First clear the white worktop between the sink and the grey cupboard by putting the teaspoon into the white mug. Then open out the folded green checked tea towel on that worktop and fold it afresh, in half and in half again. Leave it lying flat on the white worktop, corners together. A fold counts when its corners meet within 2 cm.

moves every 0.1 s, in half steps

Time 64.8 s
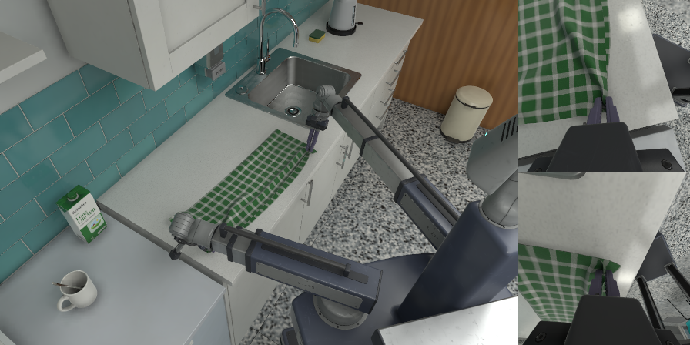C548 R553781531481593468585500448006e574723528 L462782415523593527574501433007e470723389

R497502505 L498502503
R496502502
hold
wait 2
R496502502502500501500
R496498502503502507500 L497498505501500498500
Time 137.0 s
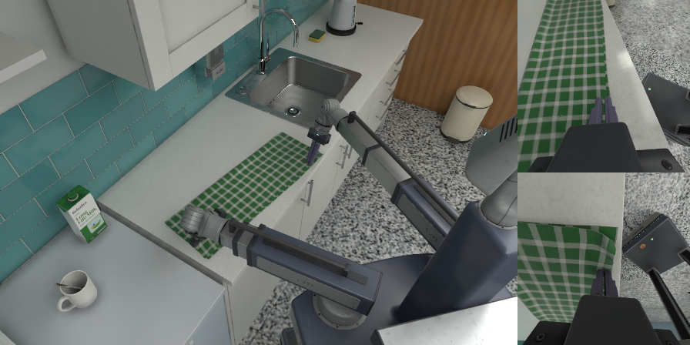C548 R552781513476593473575500434002e577723508 L482772435541578546575499434004e477723393

L573498589
L573500589
L573502589499500502500
L573504589498500503500
L571506588498500503500
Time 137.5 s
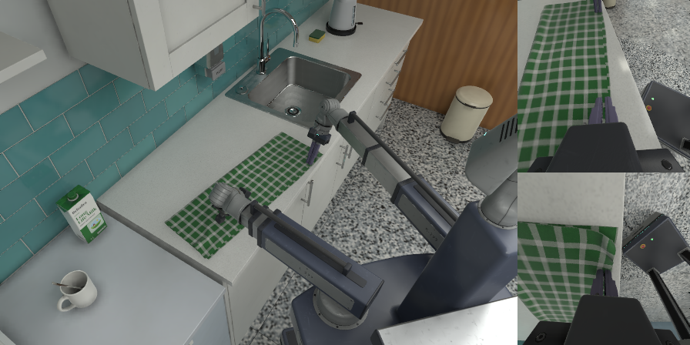C548 R552781513476593473575500434002e577723508 L500773456540579545575500434004e492723410

L571506588497500505500
L571508588494500506500
L571510588494500506500
L569510587494500506500
L569512587493500507500
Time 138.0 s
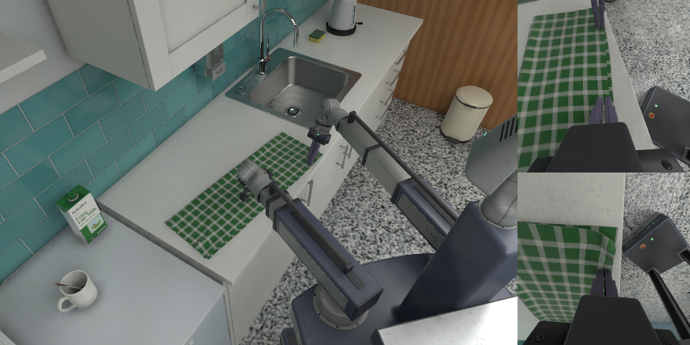C548 R552781513476593473575500434002e577723508 L517775477537583541575500434004e507723429

L566516582489500509500
L552524563483500515500
L533530541478500519500
L516524520481500518500
L504516508487498513500
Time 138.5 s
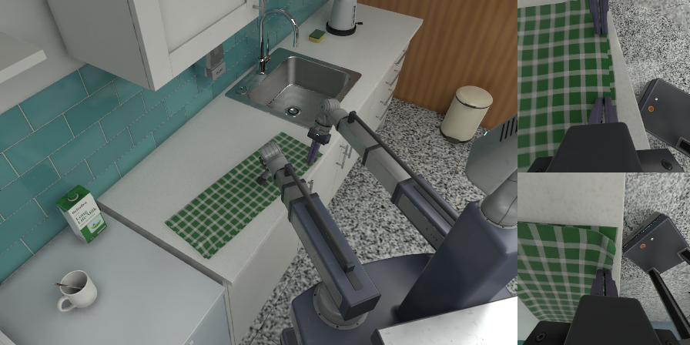C548 R552781513476593473575500434002e577723508 L527781488525592529575500434004e520723447

R504500505 L499508502
R508500510500500500500 L499504502496500502500
R517500521 L499502502
R525500531498500499500
R529500539
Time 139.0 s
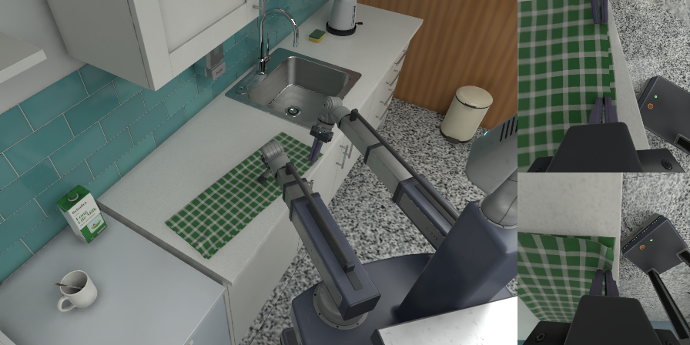C548 R555781517476593472575500434004e579723511 L527781488524593527575500434004e521723448

R531500540
R529502536
R526502534
R523502530
R523502530
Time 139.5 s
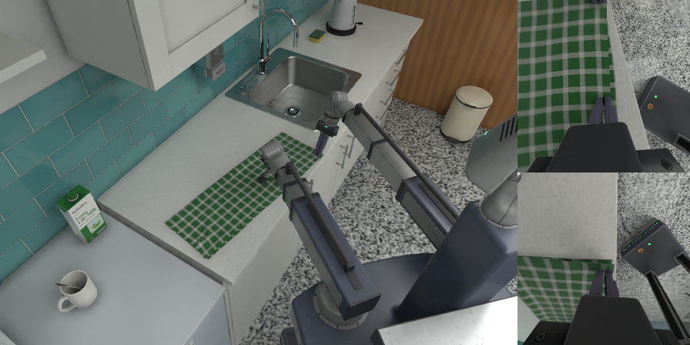C548 R562781525476593472575500434004e585723519 L527781488524593527575500434004e521723448

R522500529
R520500528
R519502525
R518500524499500502500
R514494519494500506500
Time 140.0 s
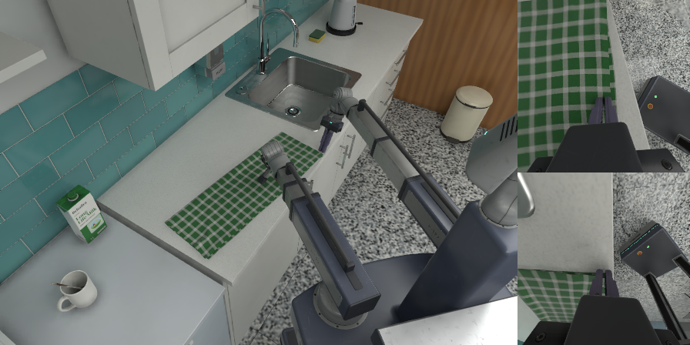C548 R567781531475593472575500434004e589723524 L527781488524593527575500434004e521723448

R508486513487500513500
R503478507482500517500
R501472506478500519500
R501468503478500519500
R499468502479500517500
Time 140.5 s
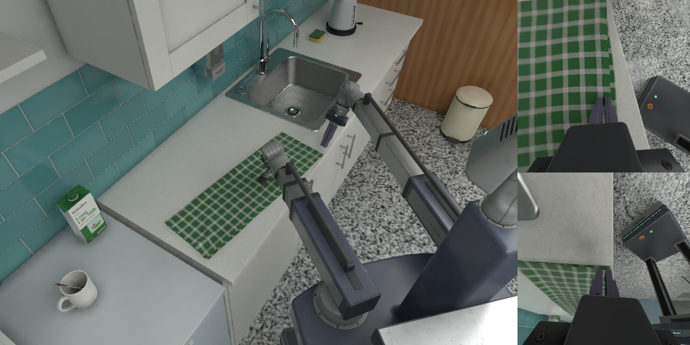C548 R568775532463583458575500434004e596723534 L527781488524593527575500434004e521723448

R500478500487500513500
R499490502494500506500
hold
hold
hold
R499500502506498506500 L499500502501500498500
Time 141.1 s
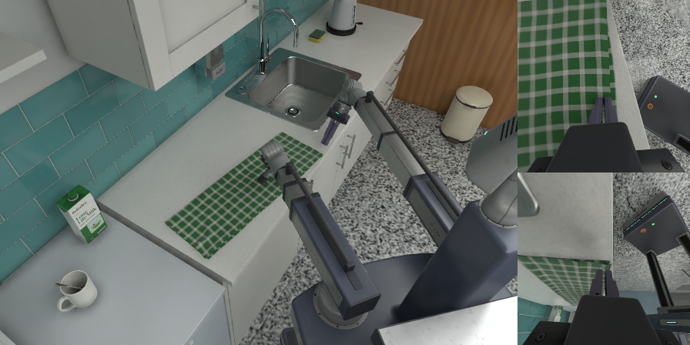C548 R568773532460580455575500434004e599723537 L527781488524593527575500434004e521723448

R497500501513492513505 L498496503503498495505
R497500501517484518500 L499490504508496491500
R498498499518476519508 L498486506512496489508
R500496500519472518500 L499482504513496487500
R499496497519468518503 L499480504512496486511
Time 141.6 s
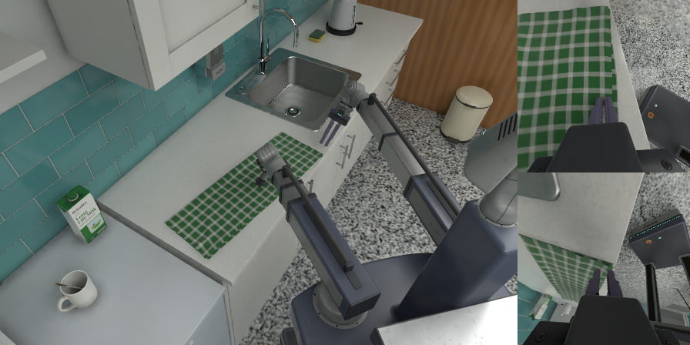C548 R567773532455579459584521449015e601723534 L527779489530589535577498436004e518723445

R497496498521470519500 L499480509509492487500
R497498498521472519504 L498482518506488487515
R497498498521472519500 L498484535505480489500
R497498498521470516504 L497486548504472491504
R497500498519472515500 L497490558505464496500
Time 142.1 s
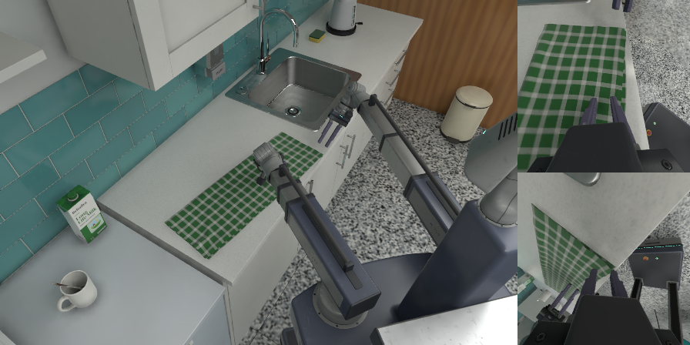C548 R566773532453579461588541477023e601723532 L526776497532584544586493449023e516723446

R495500497517474511503 L497492563506460502503
R495500497515476510500 L496492564507460504500
R494500498513478509504 L495492566507460504504
R496500499513478509500 L495492566507460504500
R494500498515478510503 L496492567507458504503
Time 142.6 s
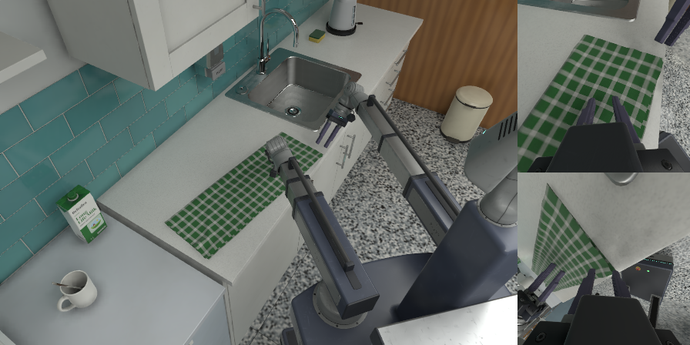C548 R565774532454580462587550500033e600723531 L525775513512582556598498481033e524723454

R495500497515478510500 L497494565504458505500
R495500497517480511500 L497494565504460505500
R495500497522482514500 L497494563502460504500
R495500497528484516504 L499496559502462501504
R495502497534486518500 L502496554500464500500
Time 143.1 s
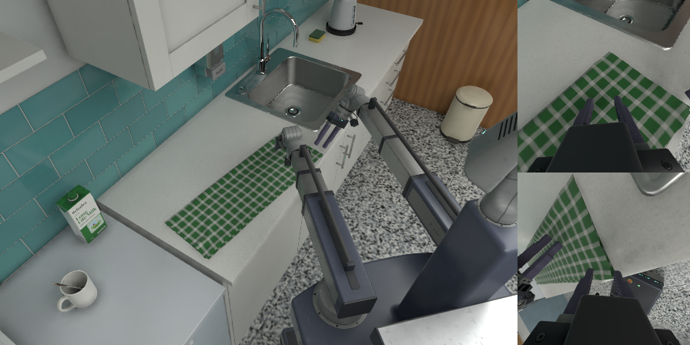C548 R564774531451581469579557524037e600723527 L524774529491581558599501515037e534723467

R495502497536488514500 L503498550501466498500
R495502497537490513500 L503498545499468497500
R495502497539490509500 L506500542498468499500
R495502497539490507500 L508502539497470498500
R493502496541490503500 L511504538496470495500
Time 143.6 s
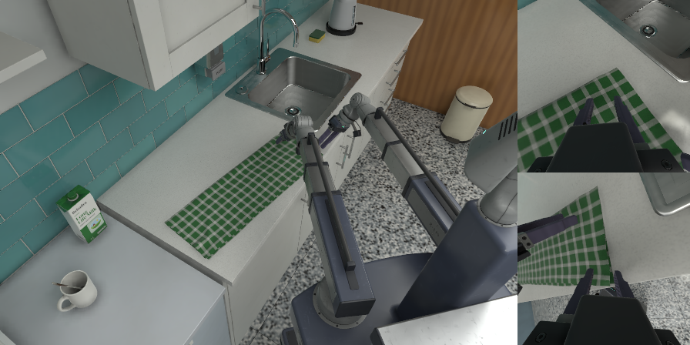C548 R562775531445583491570552549037e603723514 L526775540477582552591500541037e542723481

R493502496539490499500 L509504537496470495500
R495504497539490495500 L510504535494468498500
R495504497539490492500 L510504535493468500500
R496504495539488488500 L512504537492468502500
R494504494536488486500 L512504537489466502500
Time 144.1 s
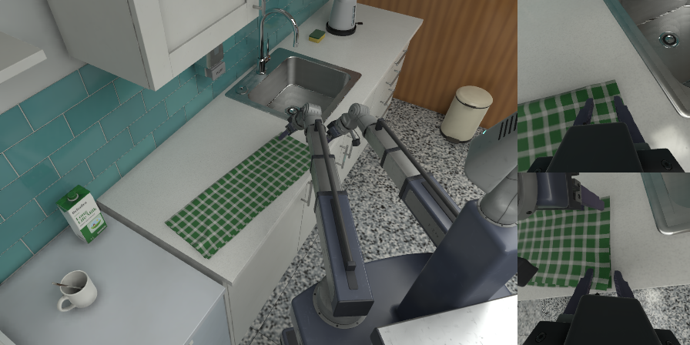C548 R561777530450585514567528569037e600723499 L528777550465585540577502564037e550723498

R493504496533488483500 L512504537489466502500
R495502497527490484500 L509504530489472502500
R497500498521492487500 L507502522492478502500
R497500498510496492500 L505500511494488501500
hold
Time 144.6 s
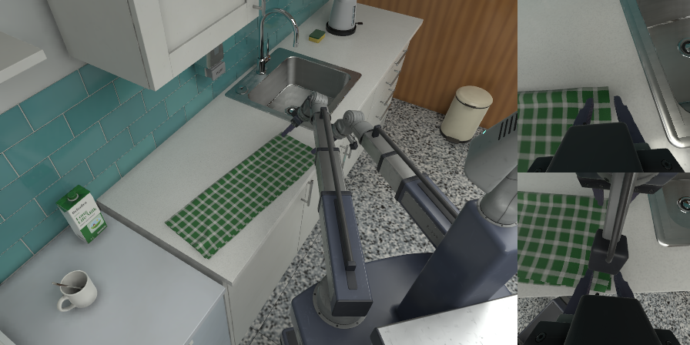C548 R560778530458587526563508577037e595723490 L530778556457587526563508577037e557723514

R500498500
hold
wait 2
R501502498499500494500 L500504500499500494500
R503508499498498489500 L498508499496498488500
R503514499494498484500 L497514501494498484500
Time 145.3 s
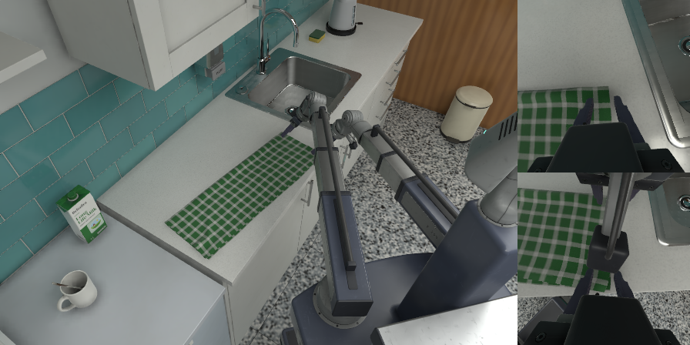C548 R560779530460588525564507577037e594723491 L530779556460588525563507577037e555723515

R503518499491498482500 L500516500491498482500
R502514501490498486500 L500514500490498486500
R502508501491498492500 L498508499491498492500
L501502498
R502500497498500499488 L502500497498500499488
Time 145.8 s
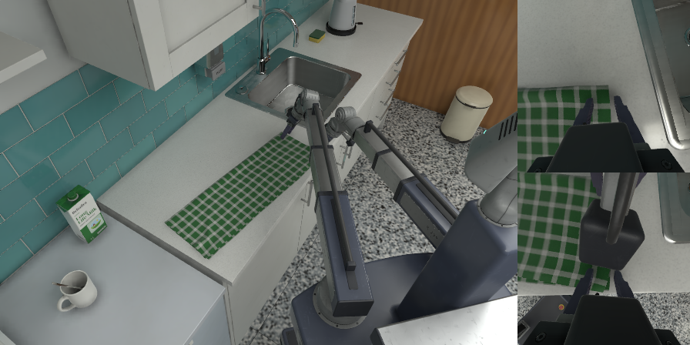C548 R560782530469593518563506578037e589723496 L529782556469593518563506578037e550723519

R497500493 L497500493
R495500489500500500475 L493500488500500500476
R490500486 L490500486
R488500482498500499462 L488498485499500502464
R488500485 L489500488
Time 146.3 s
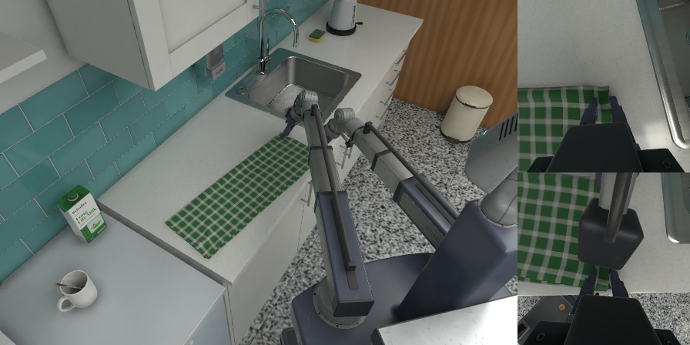C548 R559782528469593518563506578021e588723494 L528782554469593518563506578018e549723517

R491500489 L491500489500500500500
hold
R499500497 L498500499
L497500501
R498500499 L496500502
hold
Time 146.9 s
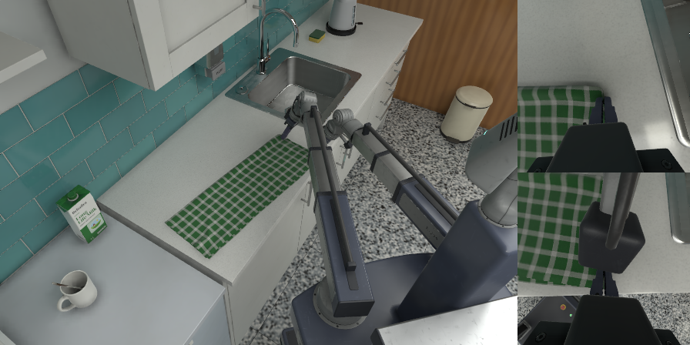C548 R558781527469593518563506577003e587723492 L527781552469593518563505578003e548723516

hold
R497496498496498509500 L494496501509502501500
R496490495492496519500 L492490497521504502500
R494482494487496527500 L490482493532506499500
R492474490481494528500 L489474491538506497500
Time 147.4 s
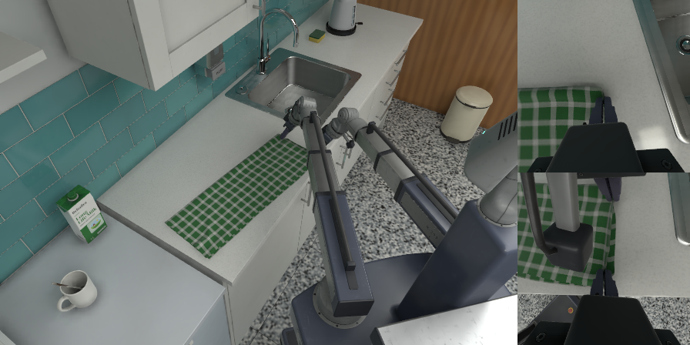C548 R556780526457589512560518578002e591723494 L526780552470590532565494576003e547723509

R492470487478494529500 L488468489540508491500
R492468487477492528500 L489468488540508486500
R490468486475492527500 L489466488537510481500
R490466486475492524500 L489464488536510478500
R488464485474492521500 L489462488534512474500
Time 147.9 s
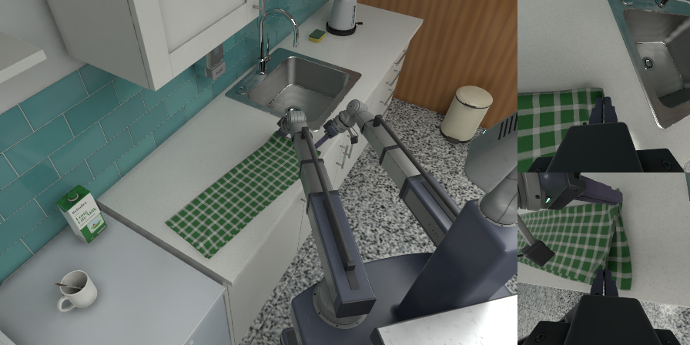C548 R554772523438578492548546575002e599723503 L523773549486579560566462565003e537723488

R489462483474492521500 L487462487530512472500
R489460483471490519500 L486460486529512471500
R486456481467490517500 L486456486527512470500
R483456479464488514500 L482452481527514467500
R479454477463486512500 L479454477523516465500
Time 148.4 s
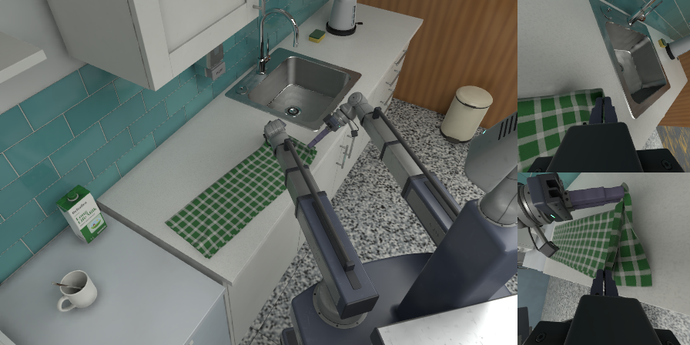C548 R550763519430563467534570562002e601723514 L520763545512563577559433546003e522723474

R476454472465486510500 L474454471519516464500
R471456464467486507500 L470456466513516463500
R462458456473490508500 L463458458508518462500
R455458448479492510500 L457458452506520463500
R447460438484496513500 L448458441504520464500
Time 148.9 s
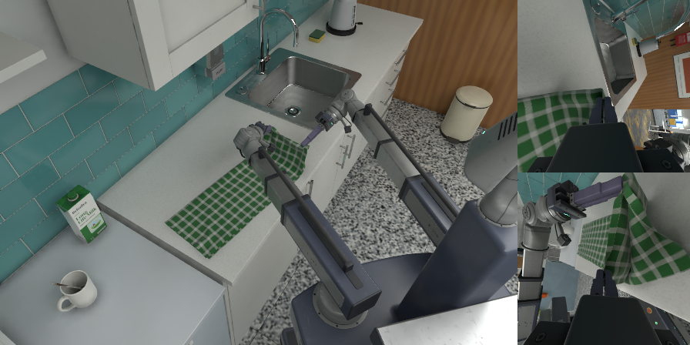C548 R541753509429547448523586546002e594723518 L511754535540548578540414532003e500723465

R439460429487498513500 L438458430503518466500
R432460419485498512500 L431458420506514473500
R427458415482494509500 L427458415511510481500
R425460414478492507500 L425460414512504486500
R422464412481492504500 L423464413512502489500
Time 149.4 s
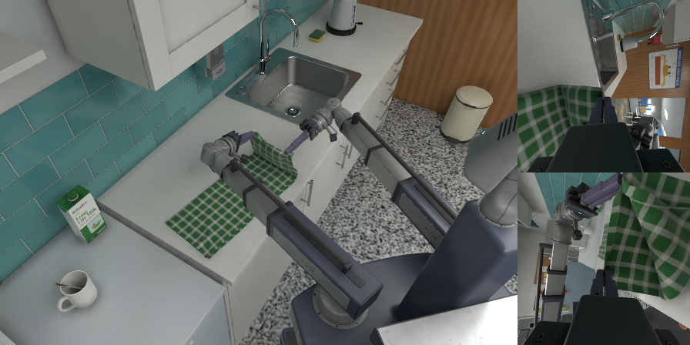C548 R523745489428533439515593534002e581723506 L493744515554533577525406523003e477723450

R421474409481490499500 L423474413509502494500
R421486409486490493500 L422486412
R423502410493492488500 L423504413498502503500
R423518410502494487500 L423520413491500506500
R427534415508494481500 L427536415485500512500
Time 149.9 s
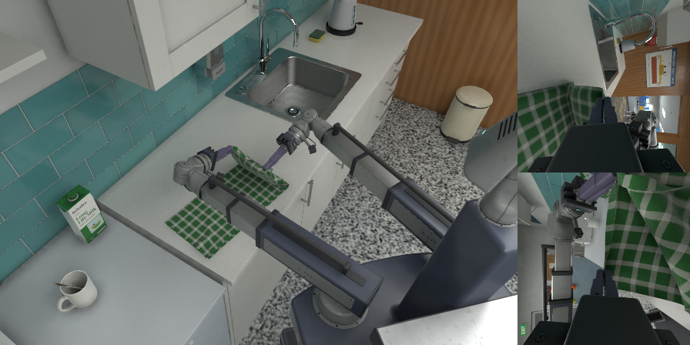C548 R504745468435534432520594528002e561723491 L474745494554534577527406523003e461723432

R427548418513494477500 L428548416478500514500
R429554419517496478500 L429556419477502516500
R429556419520500477500 L431558420475502517500
R431558420522500478500 L431558420473502518500
R431558420524500478500 L431560420472500520500
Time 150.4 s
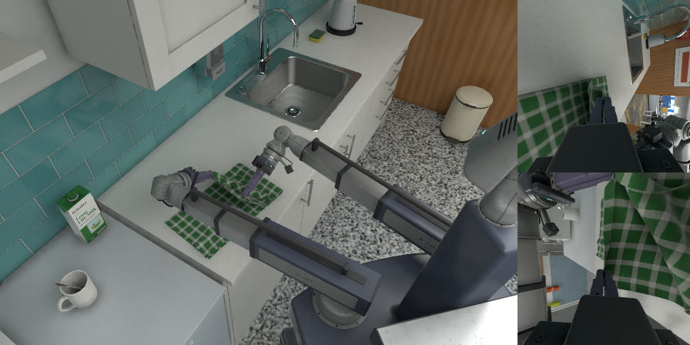C548 R486758448445555437536583542002e541723472 L456758474548555568539417539003e449723420

R431560423526500479500 L431560420472500520500
R431560423527502477500 L432560421470502521500
R433560424529502474500 L434562422467502521500
R438556427531500475500 L438558427466502523500
R451544443526500479500 L451548441470500521500
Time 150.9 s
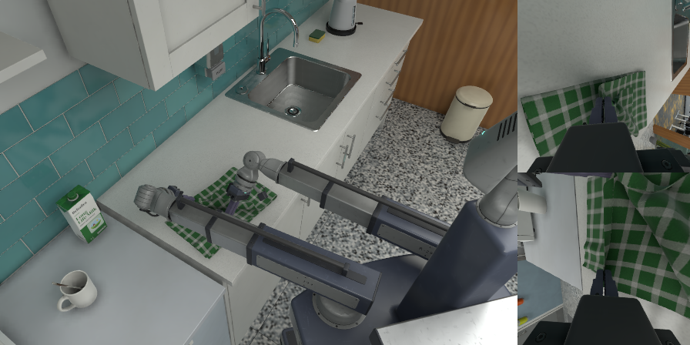C548 R469772429459578453551563559002e519723448 L440772456537577552552437557003e440723413

R464532460518500483500 L464534457477500516500
R483516479509500489500 L481518478486500510500
hold
hold
hold
hold
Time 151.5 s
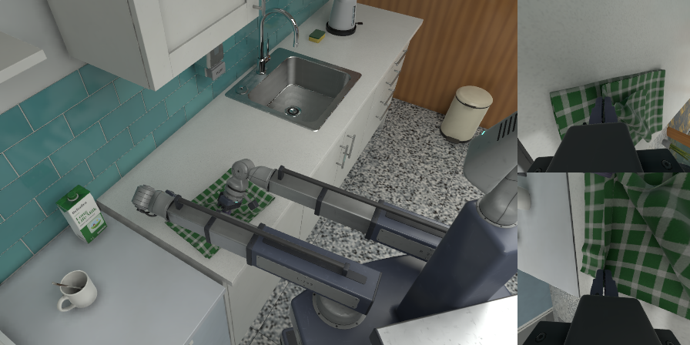C548 R466776425464583458555556562002e511723440 L436776451532583545555445562003e439723412

hold
R491502489504500498500 L491500489496500502500
R478506478507500497500 L479506477494500506500
R466512465509500494500 L466510465490500508500
R462514460510500492500 L460512459489500509500
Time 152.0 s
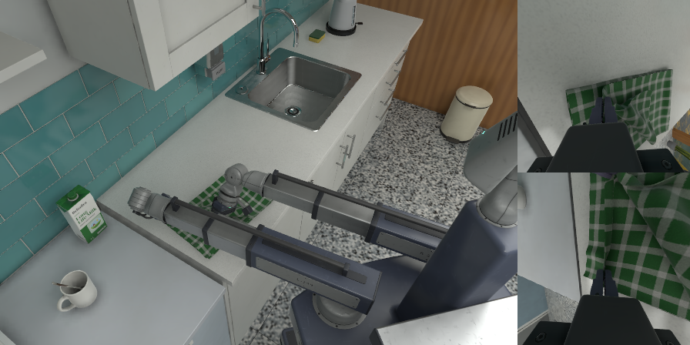C548 R461777420466586462556551565002e506723436 L431777446530586541557449565003e437723411

R467512463508500491500 L467510466490500508500
R478506476506500494510 L478506476491500506500
R491502489 L489502488
R497500493501500498519
hold
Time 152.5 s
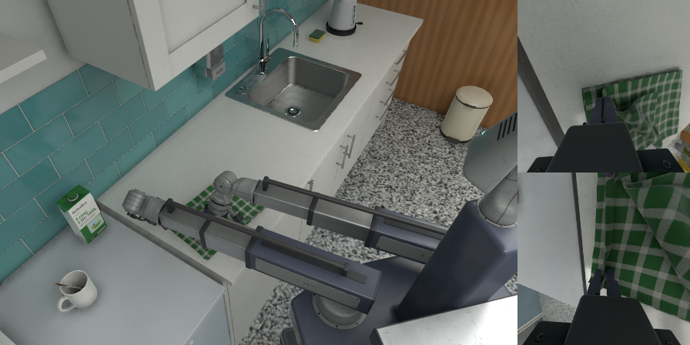C548 R456779416470589465558546567013e499723429 L427779442527589537559454567003e433723409

R501498498
R500496500
R498496499
R499496497499500502500
R496494495
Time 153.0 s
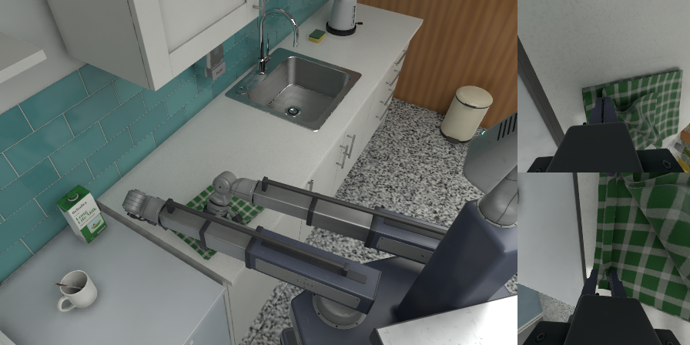C548 R456779415470589465558546567021e498723428 L427779442527589537559454567003e433723409

R491492489497500505500
R486488481494500506500 L503498499
R484486477490500508500
R482482476489500509500
R479476477487500513500
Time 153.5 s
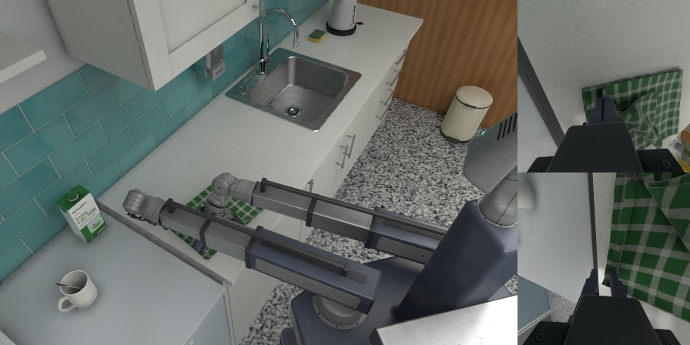C548 R452776410465584459555554564021e498723427 L427779442527589537559454567003e434723409

R481472478484500513500
R487468484483500515500
R492466490483498518503
R502468504490494522500
R511474519501492524506
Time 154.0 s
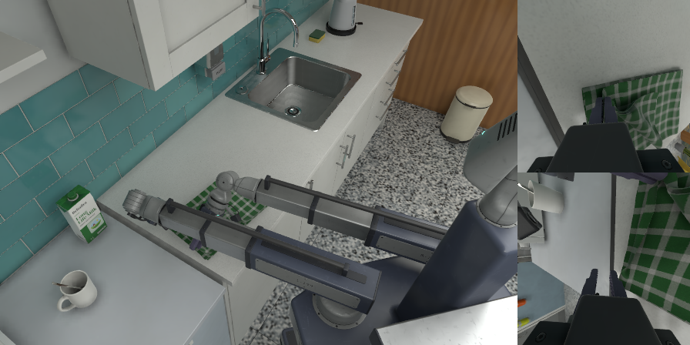C548 R449769408454573450545568558021e501723430 L427779442527589537559454567003e434723409

R516482527508492524500
R515486532510492521506
R513488530511494519500
R513490535512494518503
R518494548518492519500
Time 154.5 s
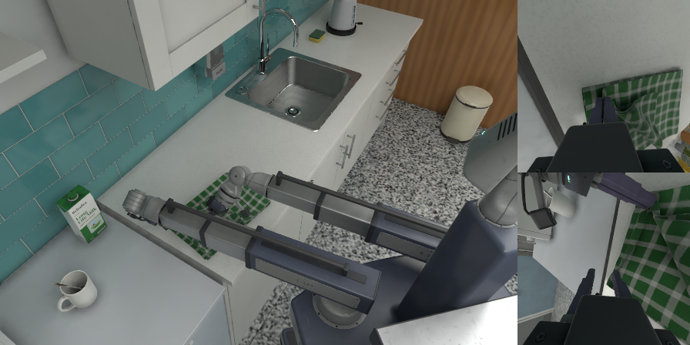C548 R453767416445569453529568567031e509723434 L427779442527589537559454567003e434723409

R522496565526490522500
R522498575531492523500
R523500578531492518504
R523504578532492517500
R521506577534490513500
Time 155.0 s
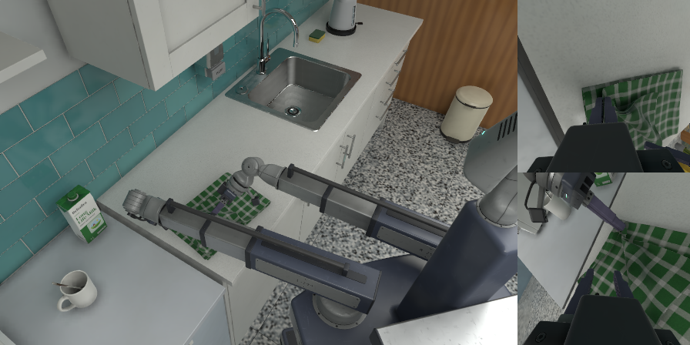C548 R458767434437570467513552584035e518723442 L427779442527589537559454567003e434723409

R516508573534490511500
R514510572534490506500
R513512574534490503500
R512514575535490502500
R510514572534490499500
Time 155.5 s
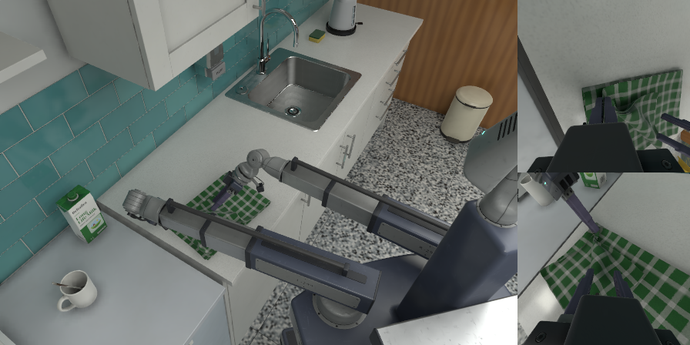C548 R461770453437575482503525597035e522723450 L427779442527589537559454567003e433723409

R510512564531490497500
R509510554527490496500
R509508547521492497500
R506504528511496498500
hold
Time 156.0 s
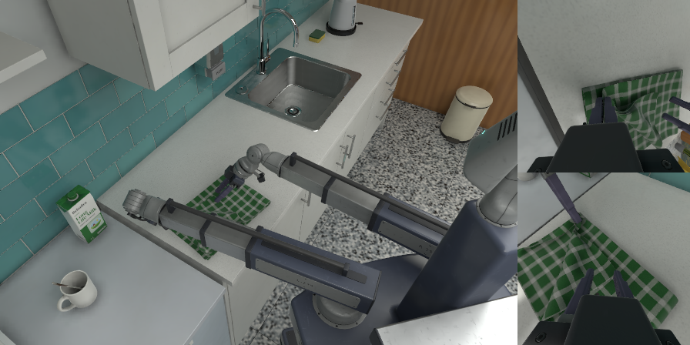C548 R462773464439579491497508600035e521723455 L427779442527589537559454567003e433723409

hold
hold
R502498501502500501500
R499500502503500499503
R494506506503498495500
R485514512505498489500
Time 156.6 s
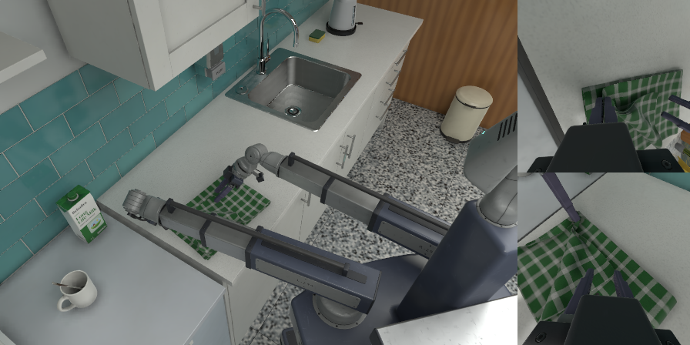C548 R461774464441581493496507600038e520723455 L427779442527589537559454567003e433723409

R481516514513500487500
R482516512521502487500
R489520509517502482500
R491524511508500477500
R494520508503500478500
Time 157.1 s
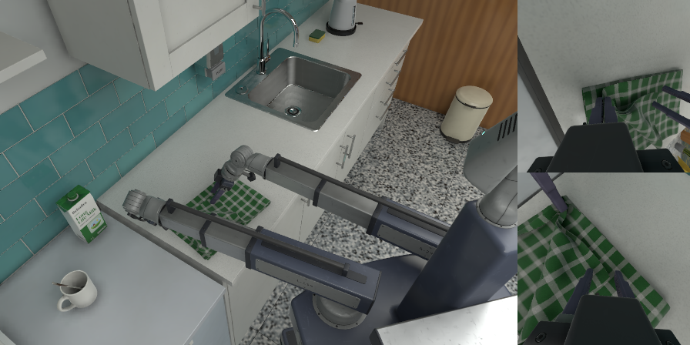C548 R457779467455589502497496600038e509723453 L427779442527589537559454567003e433723409

R498512503501500484500
R503504499
R504500498499500497487
R504498493
R502498489500500500475
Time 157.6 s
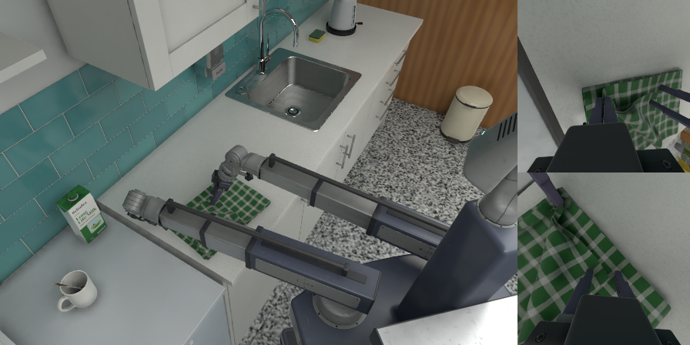C548 R457781467459591502497496600038e505723453 L427779442527589537559454567003e433723409

R501498484
R501498484500500500462
R500498486
R501498488
R503496492 L502496501
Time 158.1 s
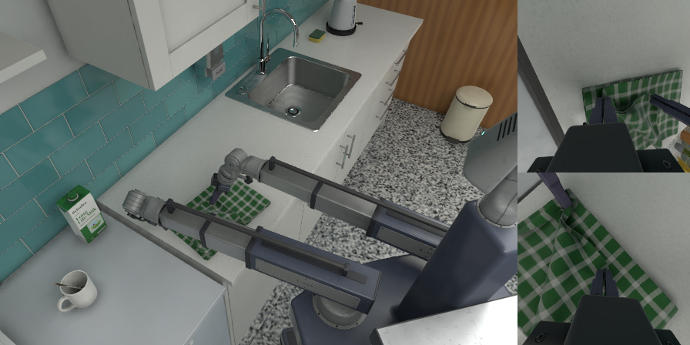C548 R457781463459591502497496600002e505723450 L427779442527589537559454567003e433723409

hold
hold
R500498500
hold
hold
hold
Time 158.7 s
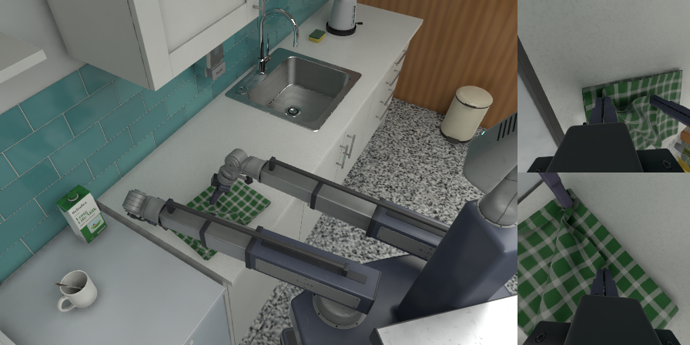C548 R457781463459591502497496600002e505723450 L427779442527589537559454567003e433723409

R501490496494498508500
R502480489491496518500
R502466482491496528500
R503456471493498536500
R502450453492496538500
